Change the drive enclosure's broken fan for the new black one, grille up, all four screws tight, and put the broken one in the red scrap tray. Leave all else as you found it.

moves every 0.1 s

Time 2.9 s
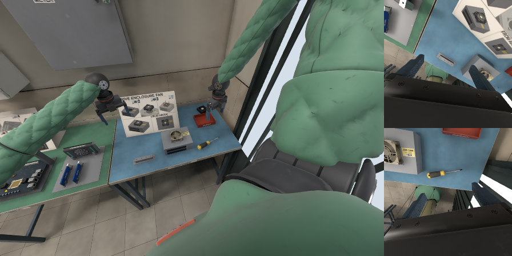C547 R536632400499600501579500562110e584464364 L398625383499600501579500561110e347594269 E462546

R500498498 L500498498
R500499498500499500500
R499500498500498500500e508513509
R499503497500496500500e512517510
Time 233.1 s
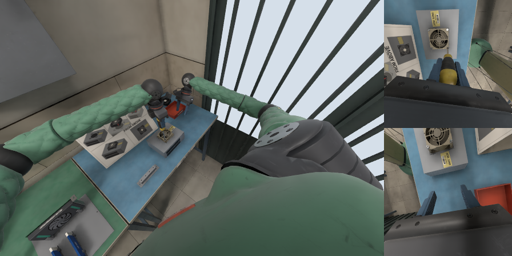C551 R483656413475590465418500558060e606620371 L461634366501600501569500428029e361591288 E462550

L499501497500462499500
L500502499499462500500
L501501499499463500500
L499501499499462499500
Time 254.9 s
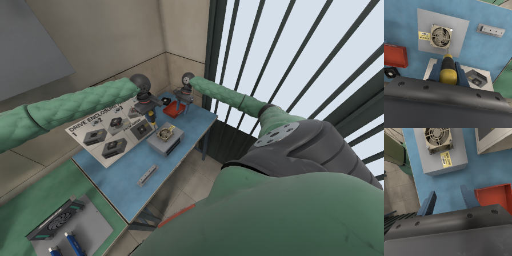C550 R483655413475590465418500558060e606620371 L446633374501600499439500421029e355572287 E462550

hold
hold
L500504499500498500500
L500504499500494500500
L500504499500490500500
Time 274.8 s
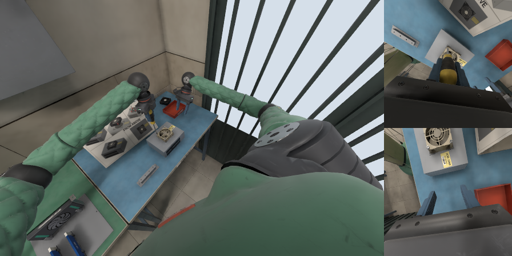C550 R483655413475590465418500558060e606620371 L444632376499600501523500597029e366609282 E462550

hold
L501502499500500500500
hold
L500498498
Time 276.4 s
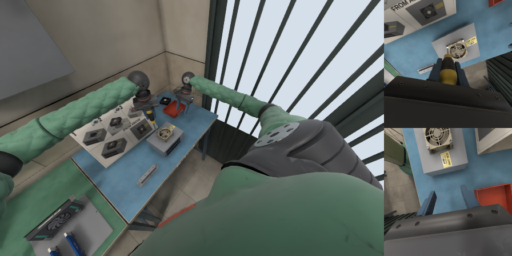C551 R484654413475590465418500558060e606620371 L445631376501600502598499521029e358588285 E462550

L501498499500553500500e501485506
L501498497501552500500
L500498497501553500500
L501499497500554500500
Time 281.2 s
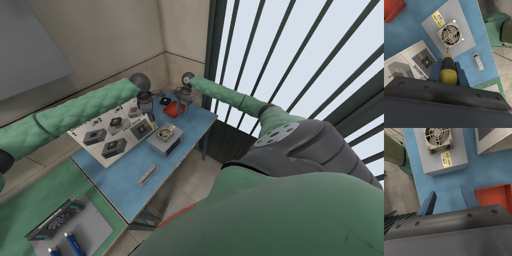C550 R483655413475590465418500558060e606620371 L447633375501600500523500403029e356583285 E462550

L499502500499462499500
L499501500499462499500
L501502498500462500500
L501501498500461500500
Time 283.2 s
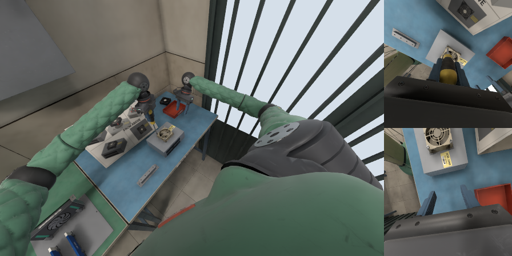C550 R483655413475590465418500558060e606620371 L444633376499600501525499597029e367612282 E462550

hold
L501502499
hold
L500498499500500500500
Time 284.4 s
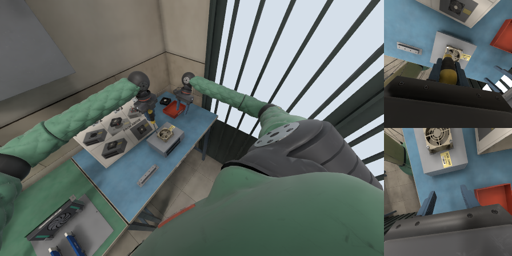C551 R484655413475590465418500558060e606620371 L445631376499600501557499582029e359594284 E462550

L500498499500547499500
L500498500500551499500e499485505
L501498498501552500500
L501498498501552500500
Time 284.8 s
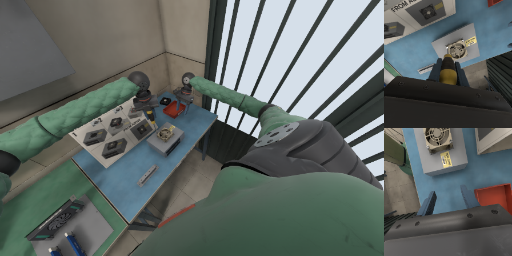C551 R484655413475590465418500558060e606620371 L446632376501600502598499521029e357587285 E462550

L501498498500552500500
L501498498500553500500e501487506
L501498497501553500500
L500498497501553500500
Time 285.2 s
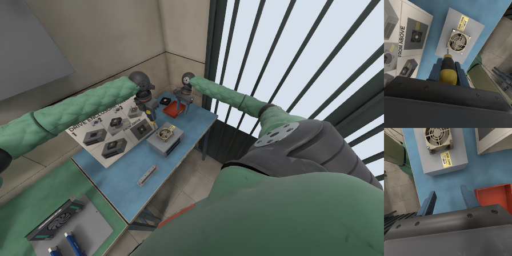C551 R484655413475590465418500558060e606620371 L446631376502600501584499446029e356581286 E462550

L501497498500552500500
L501498498500554500500e502489506
L500499496501553500500
L500498496501552500500
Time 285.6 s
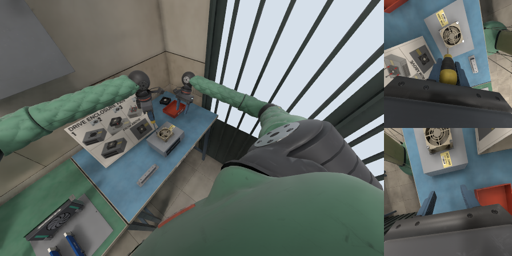C551 R484654413475590465418500558060e606620371 L446630375502600500521499402029e355575286 E462550

L499498496501552500500
L499498498500553500500e503490504
L499498499500553500500
L500497498501553500500
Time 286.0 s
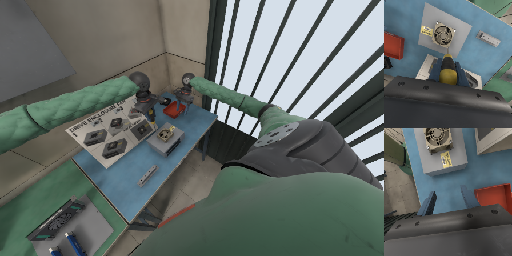C551 R484656413475590465418500558060e607620371 L446632374502600499446500416029e355572286 E462550

L499500496501553500500
L498498497501553500500
L498498497501554500500e502492504
L499498498501552500500
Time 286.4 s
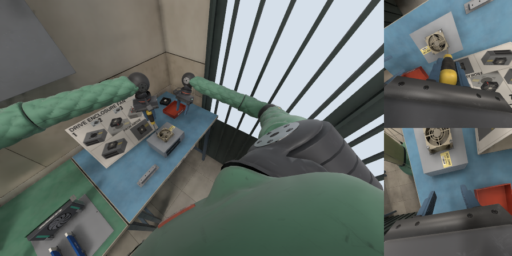C551 R484655413475590465418500558060e606620371 L445631374500600499402500479029e354569286 E462550

L499498500500544500500
L500498499500534500500
L500498499500520500500
hold
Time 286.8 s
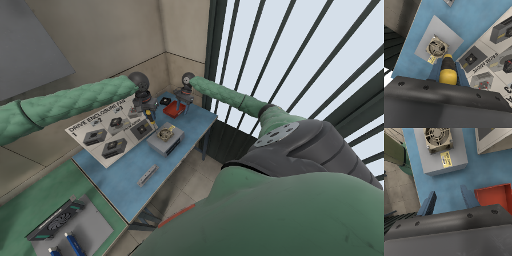C551 R484655413475590465418500558060e606620371 L445631374500600499402500522029e354567286 E462550

L500498499500502500500
L500498498
hold
hold
L500499498
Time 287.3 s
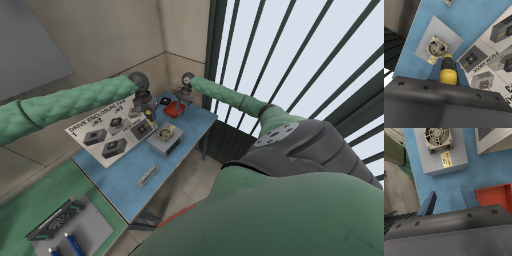C551 R484655413475590465418500558060e606620371 L445631374500600499403500522029e354567286 E462550

L500501498
L500503499
L500505499
L500505498
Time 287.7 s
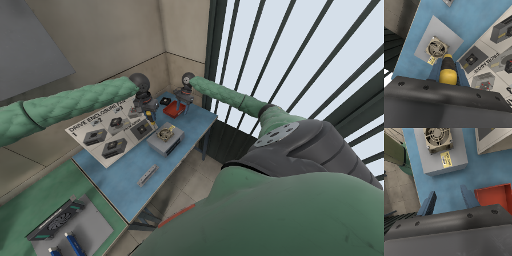C551 R484655413475590465418500558060e606620371 L445633374500600498403500522029e354568287 E462550

hold
hold
L500502499
L500502498501493500500
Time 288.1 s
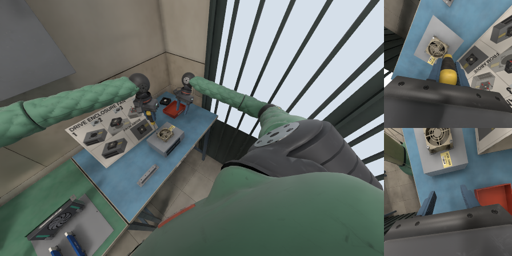C550 R483655413475590465418500558060e606620371 L444633375500600498402500521029e354568287 E462550

L501502498501483500500
L501502497501473500500
L499502499500466499500
L500502499500463499500
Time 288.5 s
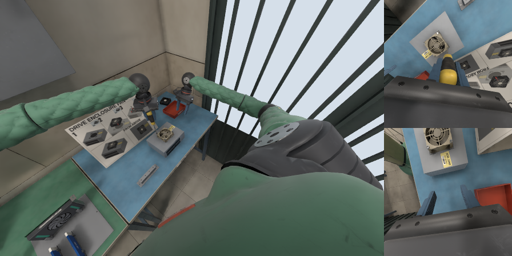C550 R483655413475590465418500558060e606620371 L445633374501600498402500480029e354570287 E462550

L501502499500462500500
L502502497501462501500
L501501497501461500500
L499501499500461499500
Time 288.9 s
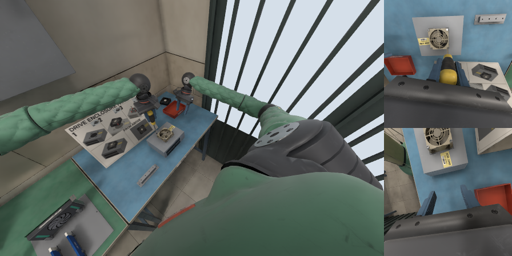C551 R483655413475590465418500558060e606620371 L446633374501600499428500431029e354573286 E462550

L500502499500462499500
L501502499500463500500
L501502498500462500500
L501502499500461500500
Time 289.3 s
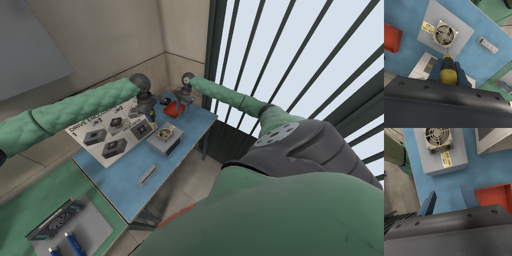C550 R483655413475590465418500558060e606620371 L446633375501600500475500403029e355578286 E462550

L501502499500462500500
L499502500499461499500
L499502499500461499500
L499502498500462499500
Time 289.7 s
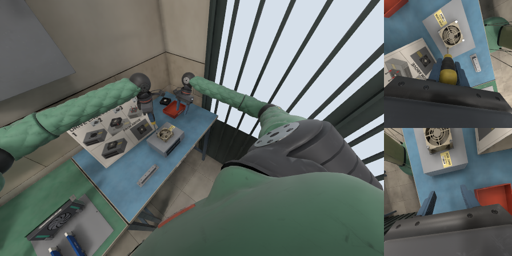C551 R483655413475590465418500558060e606620371 L446633375502600500531500405029e356582286 E462550

L500502498500462500500
L499501498500463499500
L499502498500463499500
L499502499499462499500
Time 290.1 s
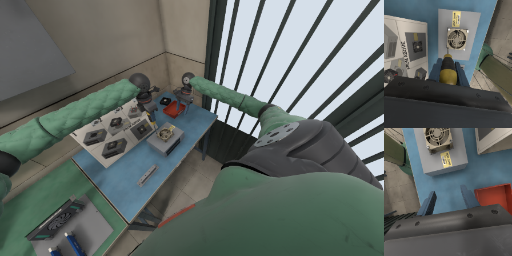C551 R483655413475590465418500558060e606620371 L446633376502600502576500435029e357587285 E462550

L501502499499462500500
L501502499499461500500
L499502498500462499500
L498502498500462498500
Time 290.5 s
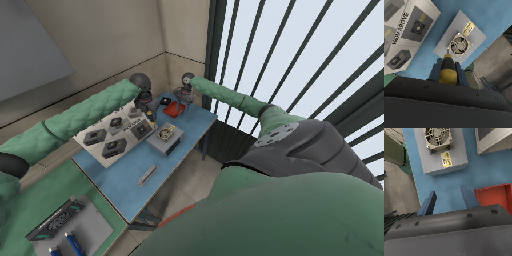C551 R483655413475590465418500558060e606620371 L445633376500600502599500486029e359592285 E462550

L499502498500463499500
L499502498500463499500
L500501498500462499500
L500502498500462499500
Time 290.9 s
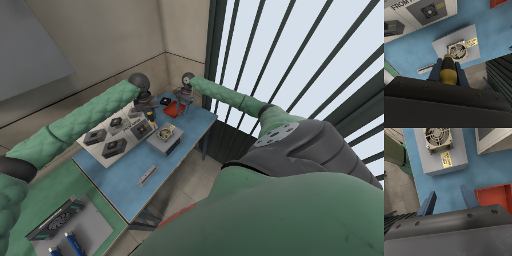C550 R483655413475590465418500558060e606620371 L445633377500600502592500540029e361598283 E462550

L500502497500462499500
L500502498500462499500
L500502498500462499500
L500501498500461499500
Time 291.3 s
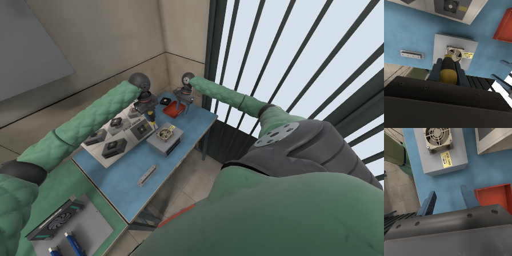C550 R483655413475590465418500558060e606620371 L444633376498600501557500582029e364605283 E462550

L498502498500465498500
L500502498500470499500
L500502497501479499500
L500502497501490499500
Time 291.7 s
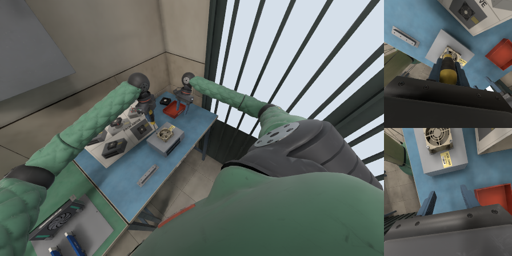C550 R483655413475590465418500558060e606620371 L444633376499600501523500597029e367611282 E462550

hold
hold
L501497499500500500500e500494504
L502496499e498488506
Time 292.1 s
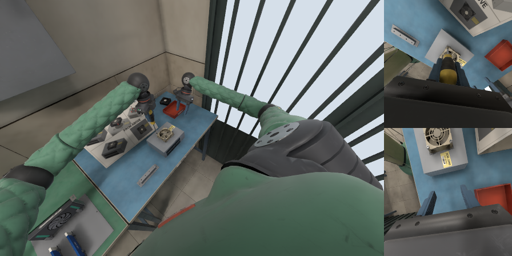C550 R483655413475590465418500558060e606620371 L444633376499600500522500598029e366610282 E462550

L502494499e496486505
L500494498501502499500e495484505
L499495498501511499500e489472505
L500497498500522500500e490470506
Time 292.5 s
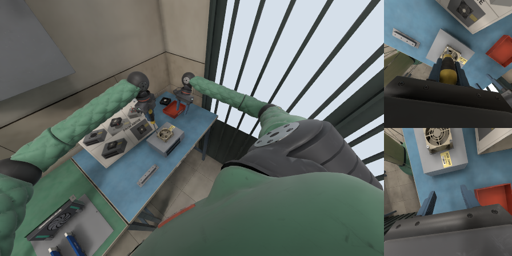C551 R484655413475590465418500558060e606620371 L444632376499600501533499594029e362602283 E462550

L500497499500536500500
L502498500500547500500
L501498499501552500500e497482506
L501498498501552500500
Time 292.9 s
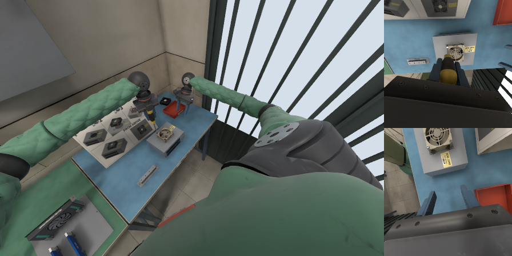C551 R484655413475590465418500558060e606620371 L445631376500600502585499552029e359593284 E462550

L500498499500553500500
L501498498500553500500
L502498498500553500500
L502498498500553500500e500485506
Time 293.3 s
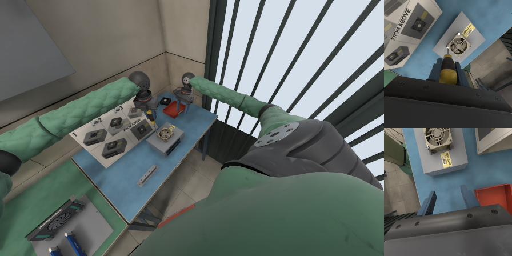C551 R484655413475590465418500558060e606620371 L446631376501600501597499477029e358587285 E462550

L501498498500553500500
L500498497501553500500
L500498496501553500500
L500498497500553500500e501488504
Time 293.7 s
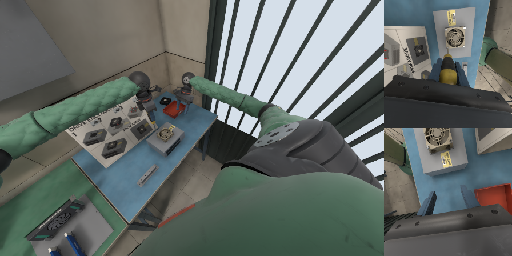C551 R484655413475590465418500558060e606620371 L446631375502600501552500415029e356581285 E462550

L500498498500552500500
L500498498500553500500
L499499496501553500500
L499497497501553500500
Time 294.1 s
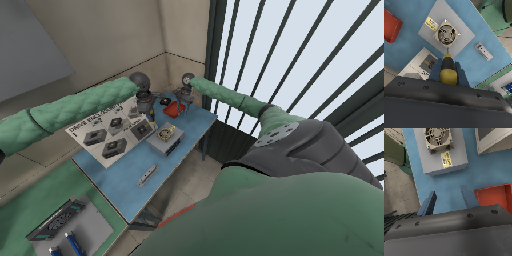C551 R484656413475590465418500558060e606620371 L446632374502600500476500403029e355577286 E462550

L499498498500552500500e501490504
L499498498500553500500
L499498497501552500500
L499498497501553500500
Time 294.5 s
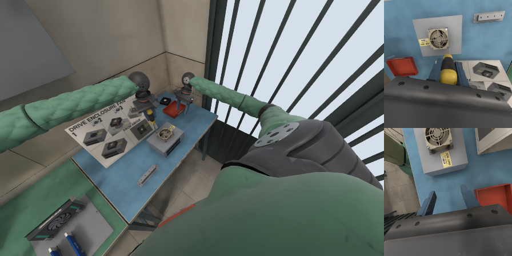C551 R484655413475590465418500558060e606620371 L445631374501600499415500448029e354572286 E462550

L499499498500552500500e502493504
L499498499500551500500
L499498498501543500500
L499498499500530500500
